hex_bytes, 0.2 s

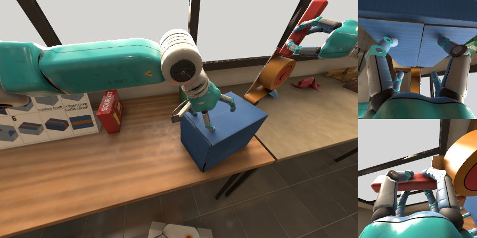R 355 73 431, -50 5 86, -74 50 -46, 26, tips 0 -19 123, 21 0 122, 0 20 122, -21 0 123. L 105 243 286, 49 82 30, -87 42 27, 101, tips 0 57 123, 56 0 123, 0 -57 123, -57 0 123. Base. Head 6 44. Camera 468, 0 69 72, 100 0 0

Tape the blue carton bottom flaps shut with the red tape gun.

75D87F80C7EF7E4721EA78008008008008007F380080080080080080080080080080080080030680080080080F80080A800800800800800800800800800800800
